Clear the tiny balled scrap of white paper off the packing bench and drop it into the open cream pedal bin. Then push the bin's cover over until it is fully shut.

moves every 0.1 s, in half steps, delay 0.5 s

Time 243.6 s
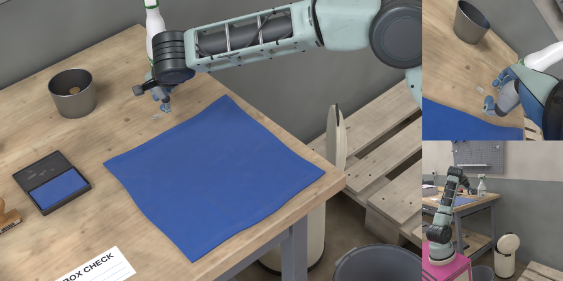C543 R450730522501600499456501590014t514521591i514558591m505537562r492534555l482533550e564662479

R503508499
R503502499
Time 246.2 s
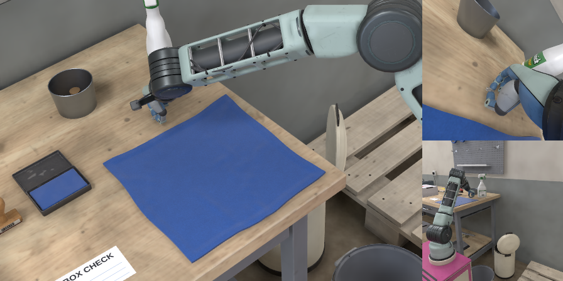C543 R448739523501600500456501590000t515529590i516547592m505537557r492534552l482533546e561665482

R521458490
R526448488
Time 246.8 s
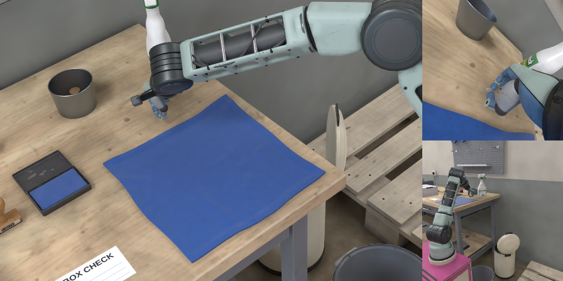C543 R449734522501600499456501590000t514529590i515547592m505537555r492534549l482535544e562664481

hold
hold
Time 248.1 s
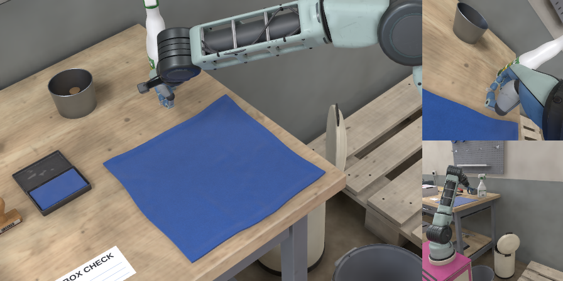C543 R454726520501600499456501590001t514529590i515547592m506538554r492536548l482535544e568660478

R592498545495504497500
R589504554495504497500e552484500
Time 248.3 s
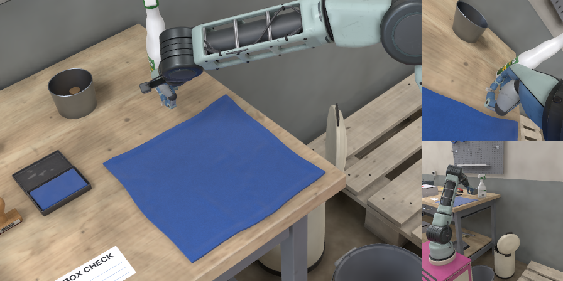C543 R456726520501600499456502590001t514529590i515547592m506538554r492536548l482535544e570658477

R582512562494502498500
R575526569494502498500
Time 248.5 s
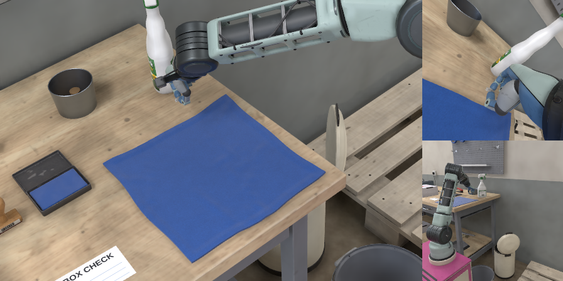C543 R465725522501600497457503590001t514529590i515547592m506538554r492536548l482535544e577655475

R565536572496502500500
R557546574496504500500
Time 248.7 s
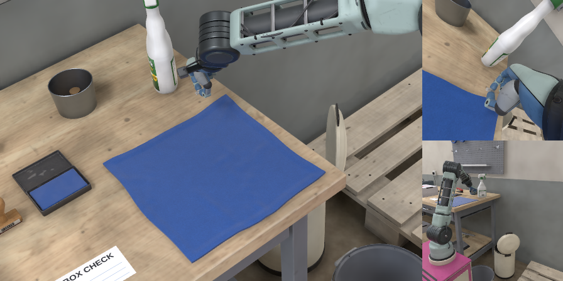C543 R476725525501600494458506591001t514529590i515547592m506538554r492536548l482535544e585651473

R548556573496504500500
R540566568497502498500i501495497
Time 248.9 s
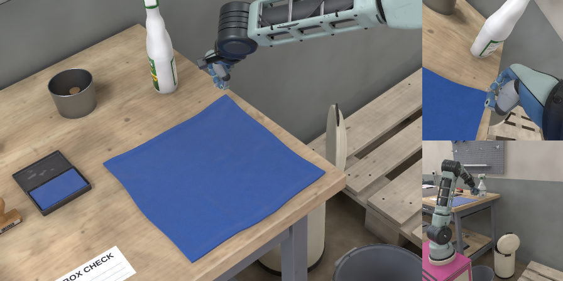C543 R486725531502600493460508591001t514529590i515547592m506538554r492536548l482535544e591649473

R535572565497502498500
R531578560496502500500
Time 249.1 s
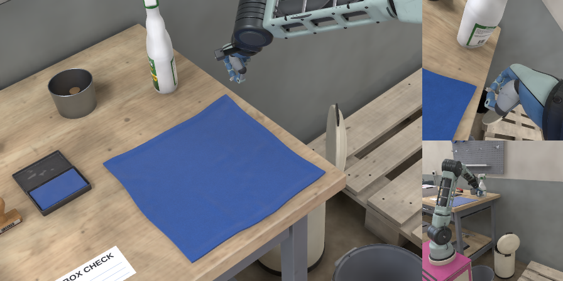C543 R494728539503599490460510591001t514529590i515547592m506538554r492536548l482535544e594649474

R527582555496502500500e492530561
R526586552496502500500e491534563
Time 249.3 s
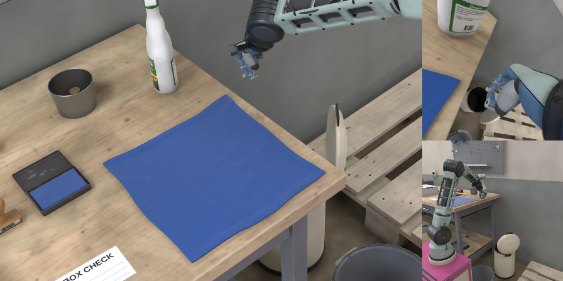C543 R502735549503599488462512592001t514529590i515547592m506538554r492536548l482535544e596650480

R523588546e487536558
R521590542498502499500
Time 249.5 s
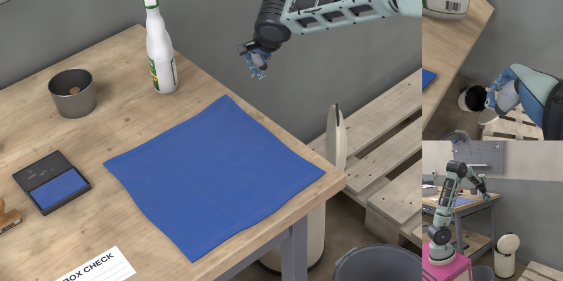C543 R505741555503599487462514592001t514529590i516547592m506538554r492536548l482535544e595652483

R520592543497502498500
R516594541497502498500
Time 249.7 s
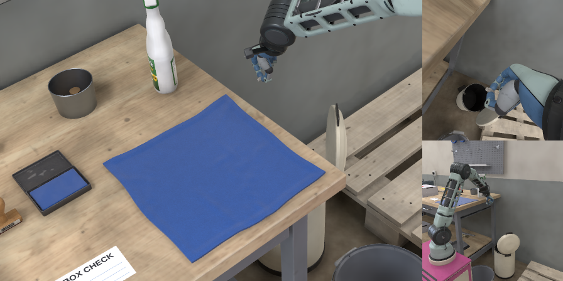C543 R508750562503599485463515592001t514529590i516547591m506538554r492536548l482535544e594654489

R516596539496502500500
R514594537
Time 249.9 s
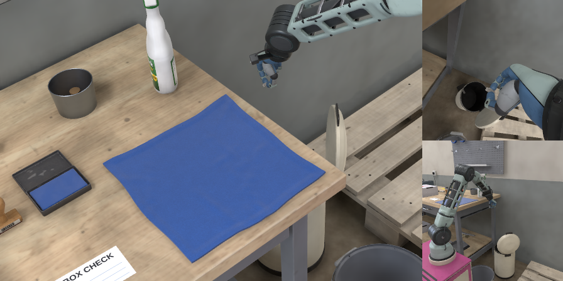C543 R511760568503598483464517592001t514529590i516546591m506538554r492536548l482535544e594658496

R514594537498500499500
R511598535498502499500e477562554
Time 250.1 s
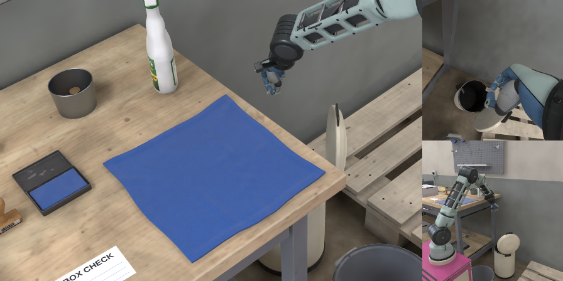C543 R514770572504598482465518592001t514529590i516546591m506538554r492536548l482535544e592662502

R512596534497502501500e478564553
R511596531e477564547
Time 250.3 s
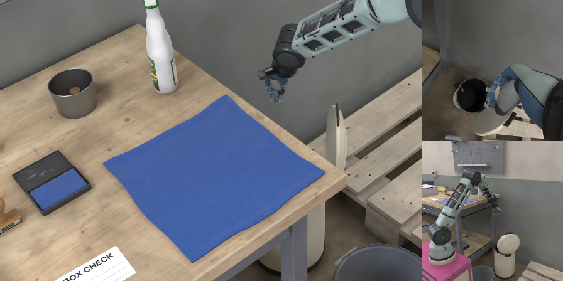C543 R516780577504598480465520592001t514529590i516546591m506538554r492536548l482535544e589668508

R512598529498500499500
R512598526
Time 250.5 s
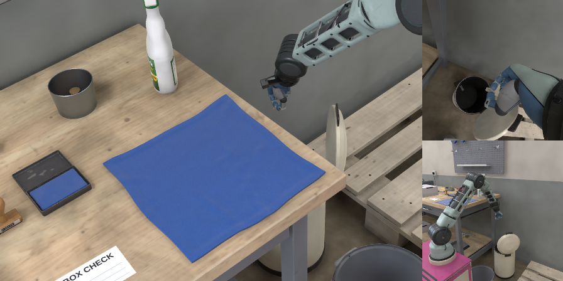C543 R517791582504598479466522591001t514529590i516546591m506538554r492536548l482535544e587673514

R513596525498502499500
R511598524
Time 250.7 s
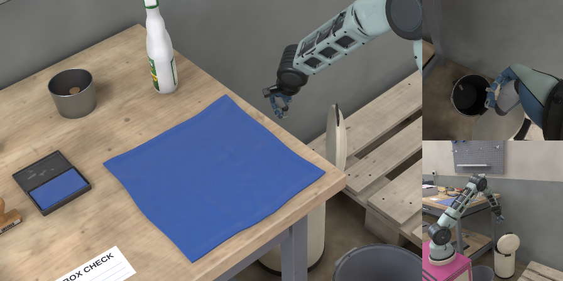C543 R519802586505597477466523591001t514529590i516546591m506538554r492536548l482535544e584680520

R513600525498500499500
R511594524
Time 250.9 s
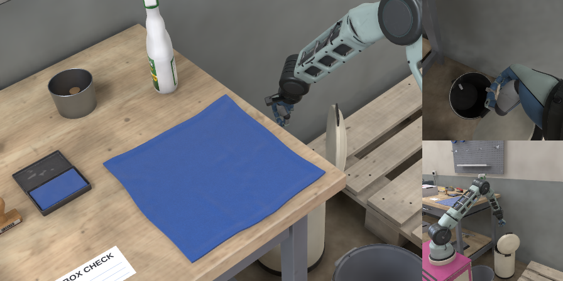C543 R520813589504597476466524591001t514529590i516546591m506538554r492536548l482535544e582687526

R512588522499500502500
R506572516
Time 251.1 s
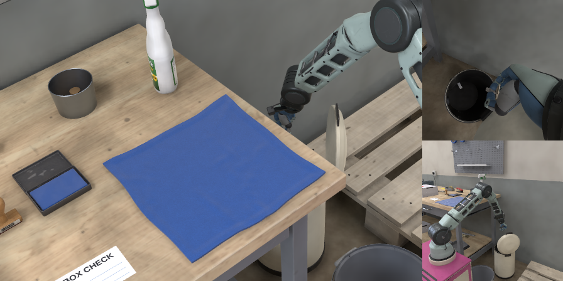C543 R521825592505597475466525591001t514529590i516546591m506538554r492536548l482535544e579695531

R506550513500500500500
R502524504
